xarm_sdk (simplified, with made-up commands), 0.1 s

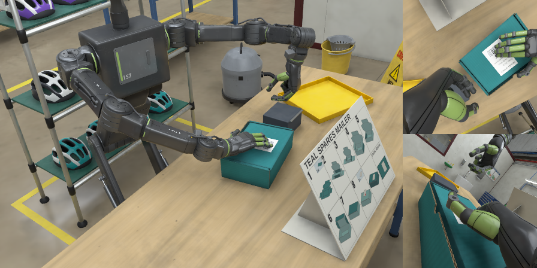R 552 163 911, 2 53 -85, 11 84 53, 22, tips 91 68 74, 17 103 125, 4 106 125, -15 103 122, -39 106 100. L 484 326 1059, -67 -39 -63, -63 -17 76, 17, tips 15 -31 124, 24 -63 125, 7 -63 125, -10 -40 66, -21 -39 59. Base. Camera 1413 -617 1768, -69 46 -55, 59 80 -7
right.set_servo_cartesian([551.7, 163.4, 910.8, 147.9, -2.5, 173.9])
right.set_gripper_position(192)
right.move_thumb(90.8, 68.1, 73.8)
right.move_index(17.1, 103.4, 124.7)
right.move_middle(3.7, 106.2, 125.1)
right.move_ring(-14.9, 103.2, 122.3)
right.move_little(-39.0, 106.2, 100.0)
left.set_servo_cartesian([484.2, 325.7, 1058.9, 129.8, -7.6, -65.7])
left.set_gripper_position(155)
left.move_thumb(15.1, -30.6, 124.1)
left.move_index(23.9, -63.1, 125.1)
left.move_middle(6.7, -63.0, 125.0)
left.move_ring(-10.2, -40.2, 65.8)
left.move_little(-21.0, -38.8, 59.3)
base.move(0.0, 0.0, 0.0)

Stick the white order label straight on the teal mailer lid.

right.set_servo_cartesian([552.5, 159.6, 899.3, 149.9, -2.9, 173.5])
right.set_gripper_position(62)
right.move_thumb(90.8, 68.2, 73.8)
right.move_index(16.1, 102.4, 124.7)
right.move_middle(3.0, 91.3, 126.8)
right.move_ring(-18.9, 105.2, 121.3)
right.move_little(-36.0, 115.2, 94.0)
left.set_servo_cartesian([485.1, 325.4, 1058.5, 129.8, -7.5, -65.7])
left.set_gripper_position(151)
left.move_thumb(15.1, -31.1, 124.4)
left.move_index(23.2, -62.4, 125.1)
left.move_middle(6.8, -62.7, 125.7)
left.move_ring(-10.2, -40.1, 65.7)
left.move_little(-20.7, -38.9, 59.4)
base.move(-0.1, 0.0, 0.0)
